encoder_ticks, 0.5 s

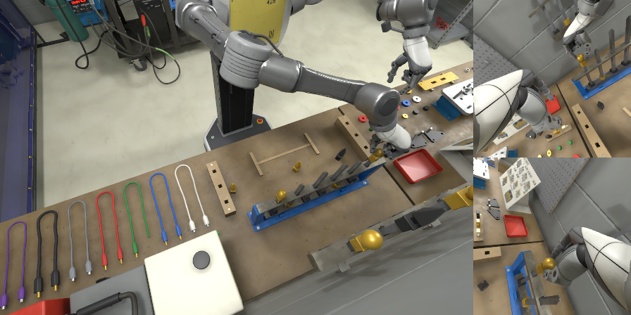R joints 104 22 -98 81 80 -39 49, 713 173 1076, 1 1 -100, 73 68 1, 13, tips 15 31 134, 17 72 135, 7 49 67, -11 46 61. L joints 102 98 -101 141 63 -59 75, 540 330 1146, 1 0 -100, -100 0 -1, 25, tips 14 -22 134, 16 -80 135, 7 -47 80, -11 -43 71. Torso joints 763. Base. Camera 879 -390 1727, -44 18 -88, 38 92 0
3232,2296,928,2971,2956,1610,2609,13,15,31,134,17,72,135,7,49,67,-11,46,61,3209,3161,898,3652,2764,1380,2897,25,14,-22,134,16,-80,135,7,-47,80,-11,-43,71,763,0,0,2048

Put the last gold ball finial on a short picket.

3219,2292,923,2970,2936,1617,2620,0,15,42,131,19,60,132,7,48,68,-11,46,60,3209,3161,898,3653,2764,1380,2897,25,14,-22,134,16,-79,135,6,-47,80,-11,-43,71,763,0,0,2048
